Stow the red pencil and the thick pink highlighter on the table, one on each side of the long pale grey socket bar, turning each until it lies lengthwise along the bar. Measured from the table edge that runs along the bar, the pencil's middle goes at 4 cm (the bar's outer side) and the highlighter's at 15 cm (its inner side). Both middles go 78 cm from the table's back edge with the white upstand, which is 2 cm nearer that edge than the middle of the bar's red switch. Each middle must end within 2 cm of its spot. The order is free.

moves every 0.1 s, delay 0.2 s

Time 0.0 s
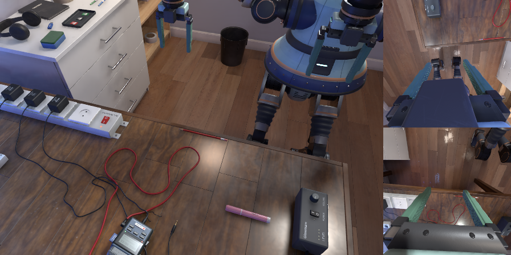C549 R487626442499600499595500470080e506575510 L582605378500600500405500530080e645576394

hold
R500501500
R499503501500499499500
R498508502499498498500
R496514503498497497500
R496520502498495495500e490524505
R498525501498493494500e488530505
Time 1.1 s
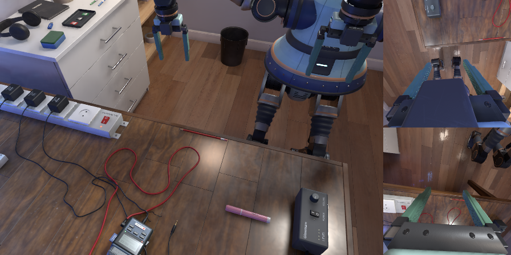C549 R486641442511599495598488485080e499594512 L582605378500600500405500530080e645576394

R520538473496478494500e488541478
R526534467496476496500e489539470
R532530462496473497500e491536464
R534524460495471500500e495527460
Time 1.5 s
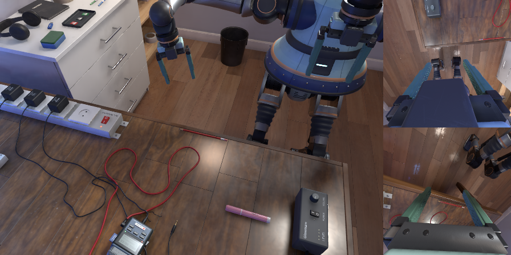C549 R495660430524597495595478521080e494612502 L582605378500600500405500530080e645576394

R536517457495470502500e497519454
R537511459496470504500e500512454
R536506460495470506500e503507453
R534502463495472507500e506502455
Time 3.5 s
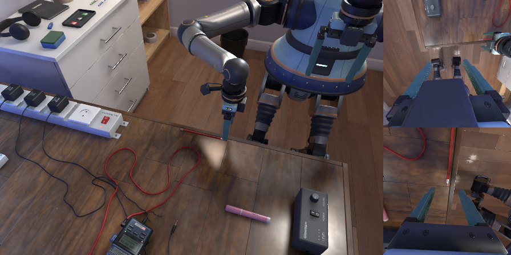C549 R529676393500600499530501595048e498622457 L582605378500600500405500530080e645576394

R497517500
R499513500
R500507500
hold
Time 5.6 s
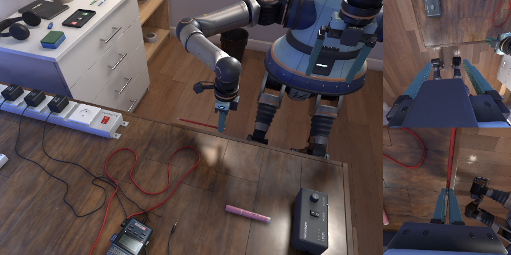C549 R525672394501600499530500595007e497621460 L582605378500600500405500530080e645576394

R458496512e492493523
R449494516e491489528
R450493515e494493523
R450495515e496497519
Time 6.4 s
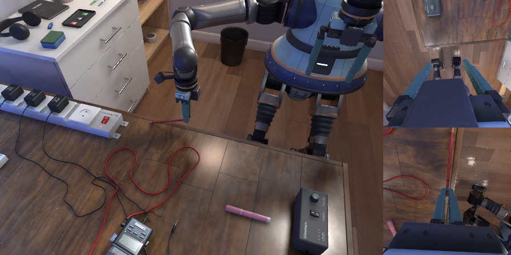C549 R491669404501600499530500595007e493616475 L582605378500600500405500530080e645576394

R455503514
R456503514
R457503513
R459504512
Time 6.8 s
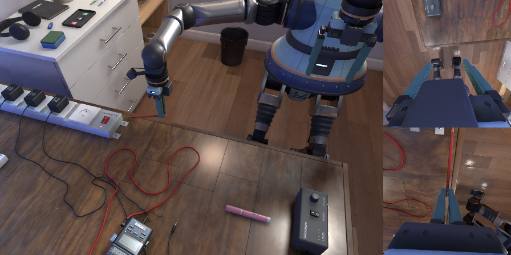C549 R470670410501600499530500595007e493616477 L582605378500600500405500530080e645576394

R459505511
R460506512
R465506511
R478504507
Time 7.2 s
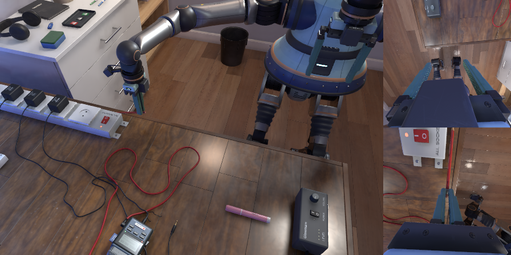C549 R450673416502600499530500595007e494616471 L582605378500600500405500530080e645576394

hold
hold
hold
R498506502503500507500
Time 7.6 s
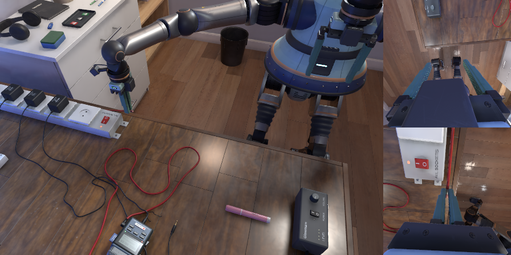C549 R444674418501600499530501595007e494616468 L582605378500600500405500530080e645576394

R496511503505500515500
R495512502505500517500
R496513502505500515500
R498515501503500508500
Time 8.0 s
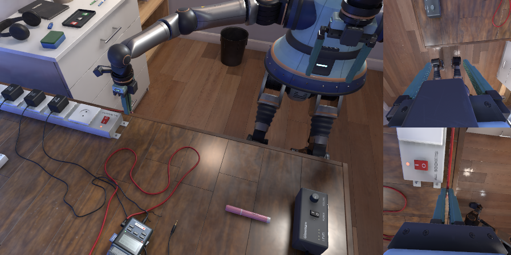C549 R443677419486599504530500595007e493618474 L582605378500600500405500530080e645576394

R498516501500500503500
R499512500
R500505500500500500514
R500502500500500500508
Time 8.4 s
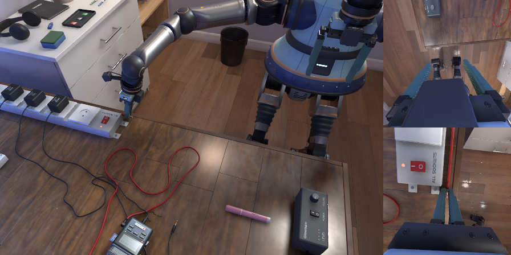C549 R441683419475597507530501595007e493620476 L582605378500600500405500530080e645576394

hold
hold
hold
hold
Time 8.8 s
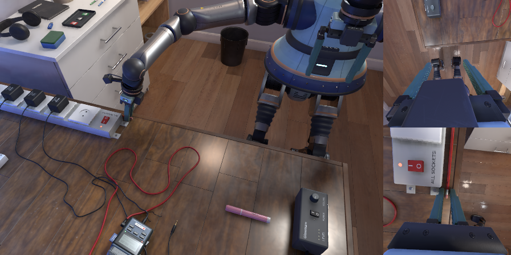C549 R441684419475596507530501595015e493620475 L582605378500600500405500530080e645576394

R505490498499504499500
R511479495496509499500
R518475492492519498500e498489506
R524476488489529497505
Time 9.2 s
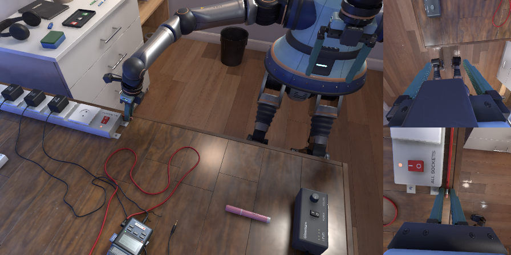C549 R443681418476597507534502594015e493619476 L582605378500600500405500530080e645576394

R528482482488533496500
R530487476488534495508
R530492472489534494500
R529495469489534493506
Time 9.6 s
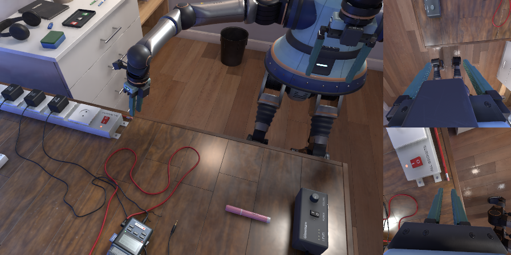C549 R454672412482598500570513570024e493616477 L582605378500600500405500530080e645576394

R530496468490535493500
R529495469491534492506
R530495469491534491500
R530496470492534491506
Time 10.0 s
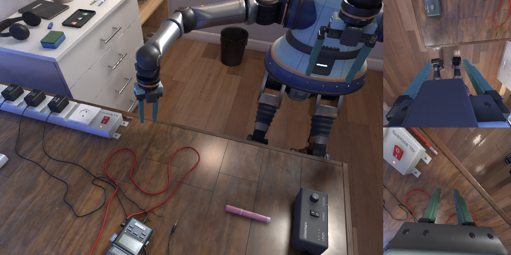C549 R468669397491599490598511517038e494617470 L582605378500600500405500530080e645576394

R529497470493534490500e504501484
R528497470494534489506e505500484
R528497469494534488500
R529498468495534488500
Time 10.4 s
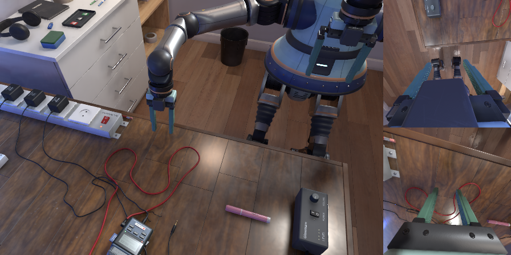C549 R480667385497599483596498471048e496618463 L582605378500600500405500530080e645576394

R528499470496534487500
R527500470496534486500
R527501472497533486500
R528501471497532485505
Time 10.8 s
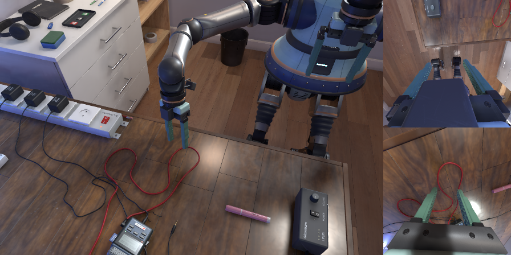C549 R492666371506597476566478428050e499621455 L582605378500600500405500530080e645576394

R529501470498533484500
R527502470499532484500e510502481
R526503470500531483497
R527504469501532482500
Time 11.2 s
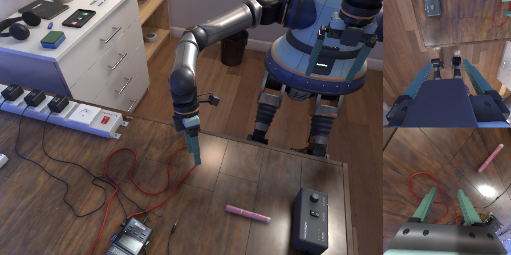C549 R506667357515593467511466407055e504623447 L582605378500600500405500530080e645576394

R527504470502532482500
R527502471502531481500
R527502471502531480500
R526503471503530480500
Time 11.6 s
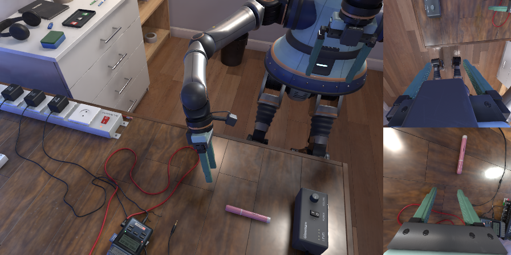C549 R517669346522590462464471411052e511625438 L582605378500600500405500530080e645576394

R527503471504530479500
R526503474504527480500
R516502484502516488500
hold
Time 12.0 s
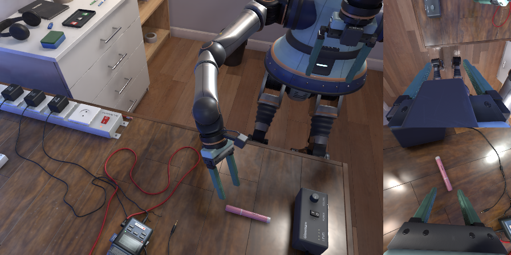C549 R531670332532583454420497440052e519627430 L582605378500600500405500530080e645576394

R500500500500501500500
hold
hold
R499500500
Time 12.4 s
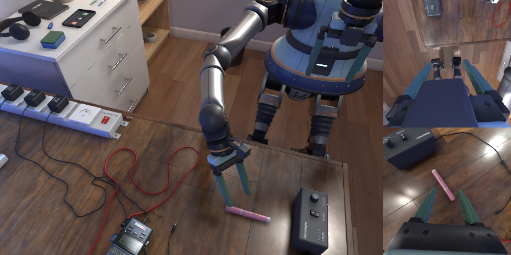C549 R532670331532582453417500444052e520628430 L582605378500600500405500530080e645576394

hold
R503507497
R507519493
R507526492
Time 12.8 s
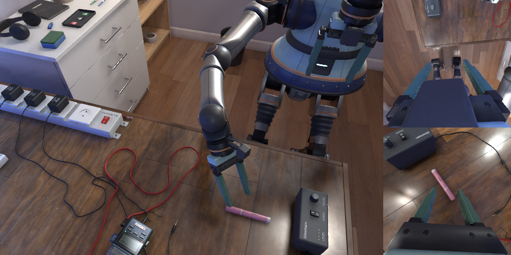C549 R532672330532582453417500444052e521628429 L582605378500600500405500530080e645576394

R504524495
R502518500500499500500
R501511504501498501500
R503505507502496502500
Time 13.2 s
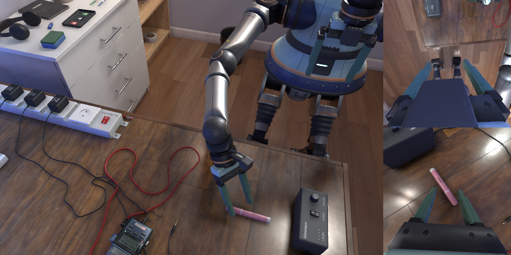C549 R534681328532583453417501444052e525631427 L582605378500600500405500530080e645576394

R504502512502495502500e491499505
R504501514502495502493
R504500513502495502500
R505500513503494502487
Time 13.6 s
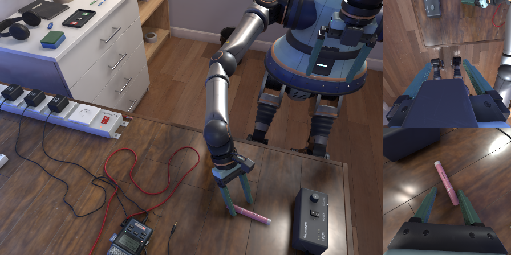C549 R536683333533585458421500438048e522632429 L582605378500600500405500530080e645576394

R504500513503494501500
R503500510502496501500
R501500505
hold
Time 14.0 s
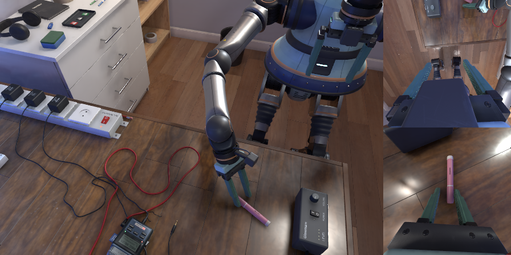C549 R537683338533587463426500433035e520632432 L582605378500600500405500530080e645576394

hold
hold
hold
R497500499500501500500
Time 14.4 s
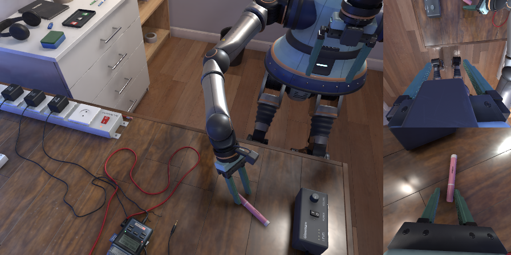C549 R537683338533587464426500432035e520632432 L582605378500600500405500530080e645576394

R493500498500503500465
hold
hold
R500500500
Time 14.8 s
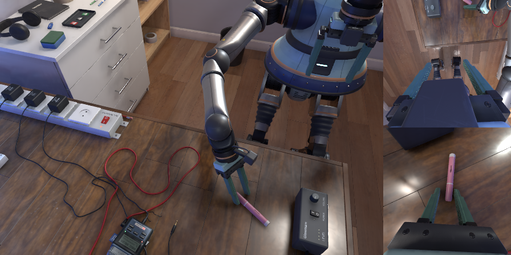C549 R536683338533587463425500434026e520632432 L582605378500600500405500530080e645576394

hold
hold
R500499500
R499490500
R498478500
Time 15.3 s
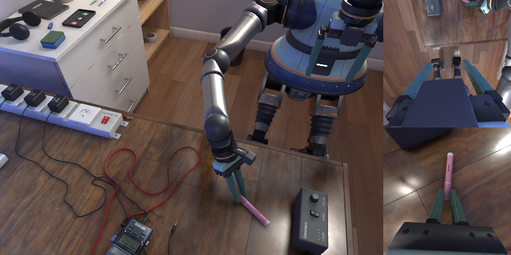C549 R536683338532587463425500434016e520632432 L582605378500600500405500530080e645576394

R495472503
R492471505
R494483504
R498494501
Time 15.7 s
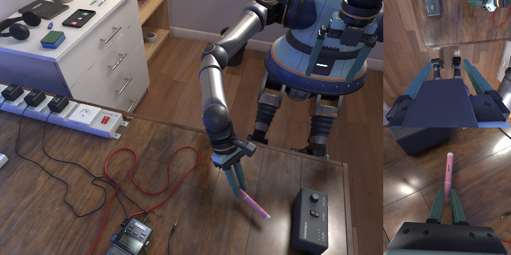C549 R534672339532587463424500434016e517628432 L582605378500600500405500530080e645576394

hold
hold
R488493506497488509500
R476485512495476517500
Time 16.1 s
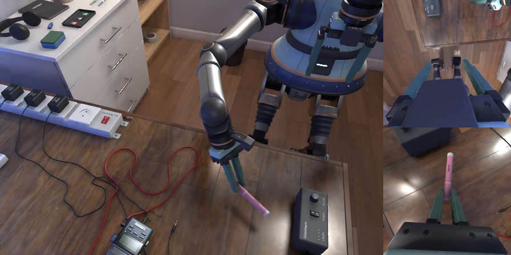C549 R533671339532587463425500434016e517627432 L582605378500600500405500530080e645576394

R471482515495471520500
R471483515496470520500
R471484515497470520500
R471485516498470519500e491484508
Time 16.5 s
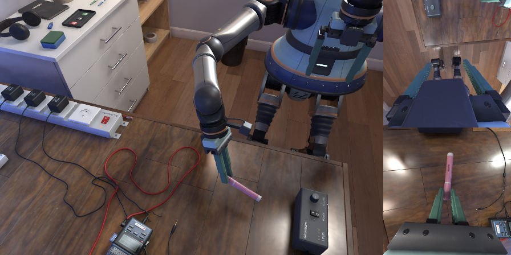C549 R521663345521592467460477411016e513622435 L582605378500600500405500530080e645576394

R470487516499469519500
R469488516499469518500
R469491517501469518500
R469493517502468518500
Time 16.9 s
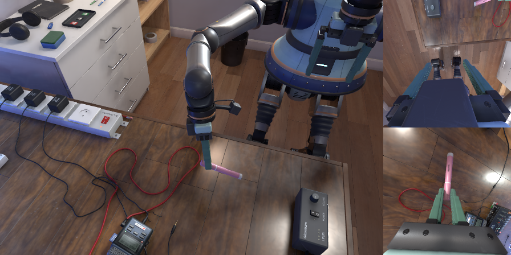C549 R506657352507596472518471406016e509616438 L582605378500600500405500530080e645576394

R470495518503468517500
R470498518504468517500
R470500517505469516500
R469503518507468516500
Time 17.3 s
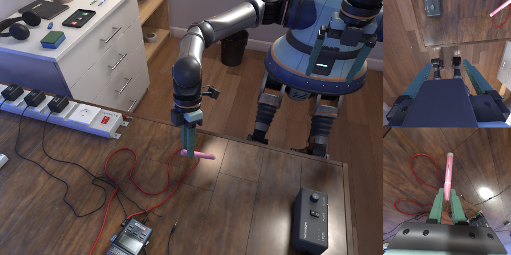C549 R494655359496597476561483422016e506613442 L582605378500600500405500530080e645576394

R468504519508468515500
R468504520509467514500e492495512
R469504520510467514500
R469505518510468514500
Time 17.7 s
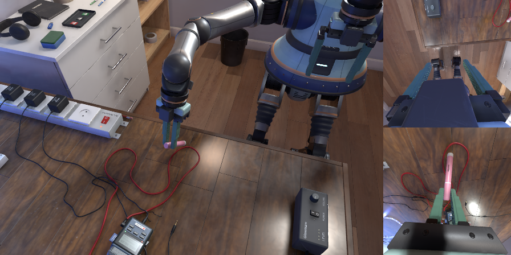C549 R480657367484597482591508460016e503612447 L582605378500600500405500530080e645576394

R469507516511469513500
R469508516513468513500
R470507516514468512500
R471507516515469511500
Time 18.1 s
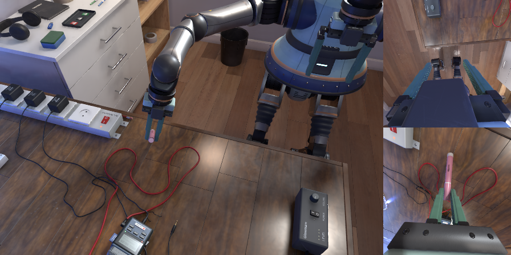C549 R467659374472595488595529510016e501612450 L582605378500600500405500530080e645576394

R472509514516470511500
R473510512517470510500
R474510511518470509500
R475509511518470509500
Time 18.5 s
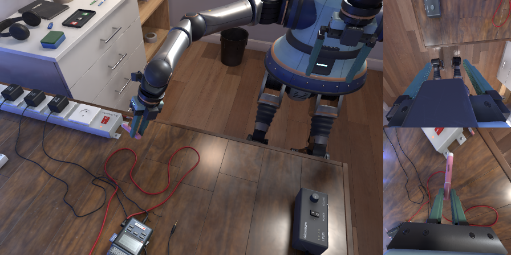C549 R453664381460591496569534564016e500612451 L582605378500600500405500530080e645576394

R475510511519470509500e499500500
R475511512519473507500
R475513512513483505500
R477515512505493502500
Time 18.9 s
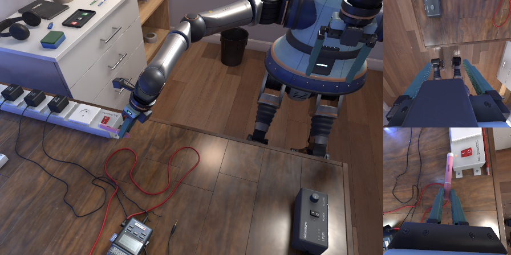C549 R442669387450586501533518593016e501613451 L582605378500600500405500530080e645576394

R486509507
R495503503
hold
R500500500
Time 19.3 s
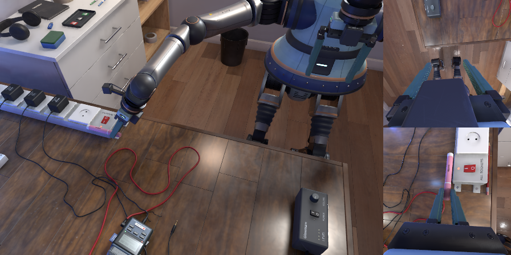C549 R437672389449586501529516594016e501615451 L582605378500600500405500530080e645576394

R500502500
R499511499499500501500
R497521499
R497523500499500500500
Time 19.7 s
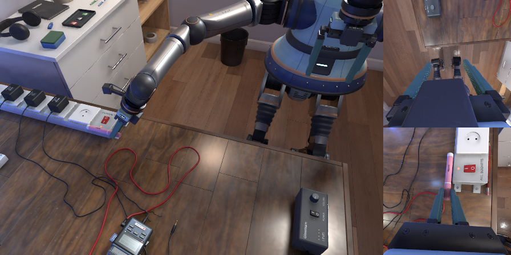C549 R436674389448586501530517594016e501616451 L582605378500600500405500530080e645576394

R498519500
R499511500
R500505500500500500515
R501501500500500500508
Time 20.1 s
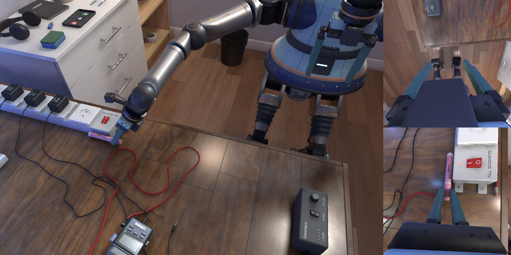C549 R435682389448586500530518594016e502620450 L582605378500600500405500530080e645576394

hold
hold
hold
hold
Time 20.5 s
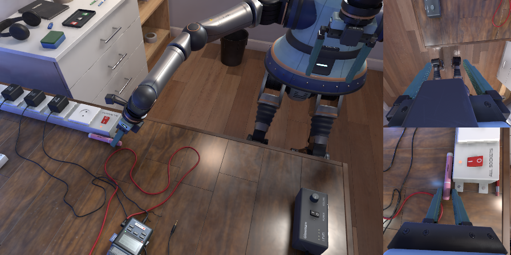C549 R436683389448586500530518594024e502620450 L582605378500600500405500530080e645576394

R509500497
R518499494
R519499494
R516501495
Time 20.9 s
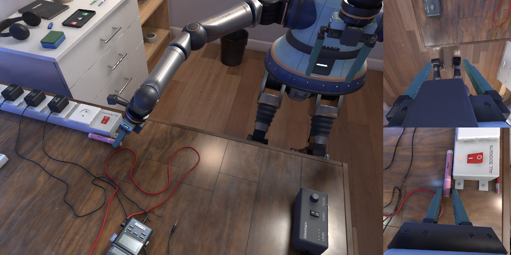C549 R441682387448586500530518594024e501620451 L582605378500600500405500530080e645576394

R509502497
hold
hold
R500501500500500500485
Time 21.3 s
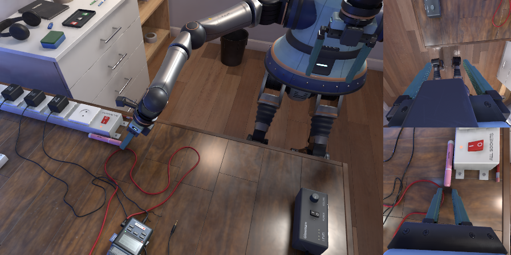C549 R444683386448586500530518594024e501620452 L582605378500600500405500530080e645576394

hold
R500500499
hold
R499501501
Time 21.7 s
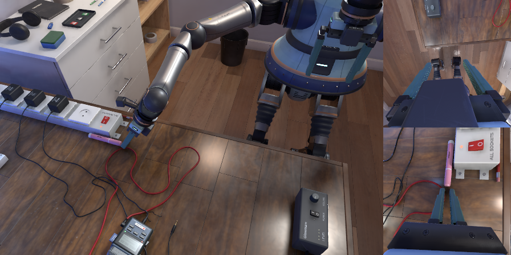C549 R444683386448585500530518594008e501620452 L582605378500600500405500530080e645576394

R492501503
R483501506
R480501507
R480501507
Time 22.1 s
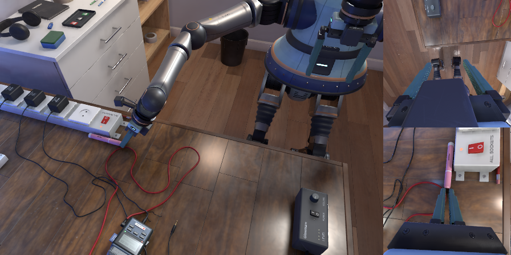C549 R439683388448586500530518594008e501620451 L582605378500600500405500530080e645576394

R482500506
R486500504
R492500502
hold
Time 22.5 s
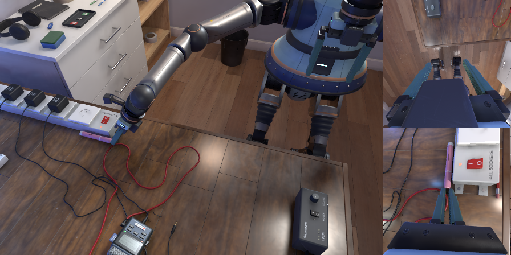C549 R432683390448586500530518594008e503621448 L582605378500600500405500530080e645576394

R500500500
hold
R501499500
R506493497
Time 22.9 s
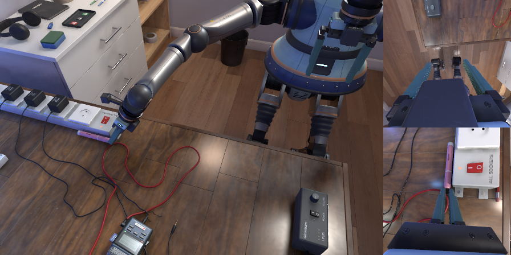C549 R432683390448586500530518594008e503621448 L582605378500600500405500530080e645576394

R511484495500500500504
R512471497e493483510
R510462502500500500536
R512463509
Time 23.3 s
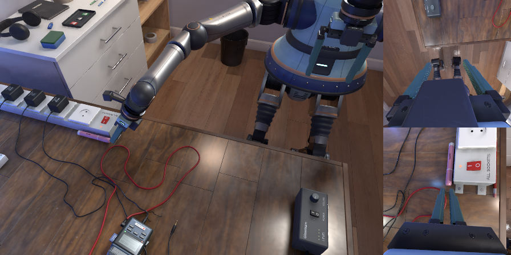C549 R436676389448585500529518594012e501617451 L582605378500600500405500530080e645576394

R517469513500500500540
R518471515500500500540
R517472515500500499540
R510483509500500499533
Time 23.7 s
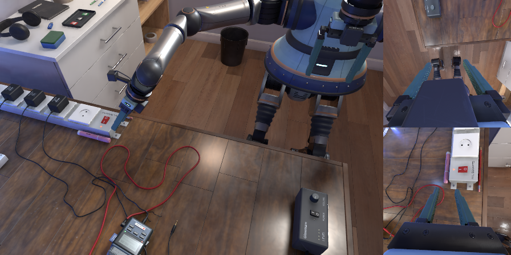C549 R443660394448585500529518594047e496610462 L582605378500600500405500530080e645576394

R503495503
hold
hold
hold
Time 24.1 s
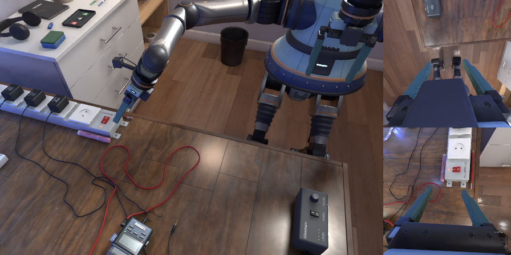C549 R445656396448586500529518594080e495609465 L582605378500600500405500530080e645576394

hold
hold
hold
hold
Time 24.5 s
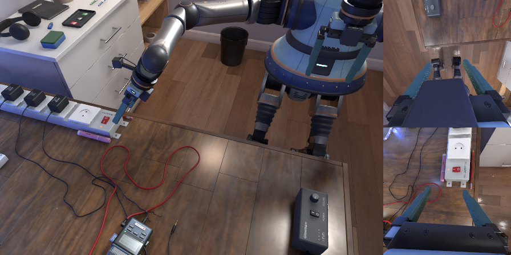C549 R445656396448586500529518594080e495609465 L582605378500600500405500530080e645576394

hold
hold
hold
hold
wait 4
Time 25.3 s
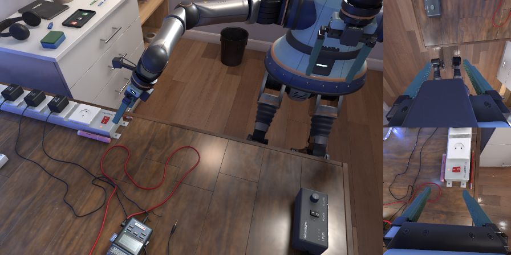C549 R445656396448586500529518594080e495609465 L582605378500600500405500530080e645576394

done
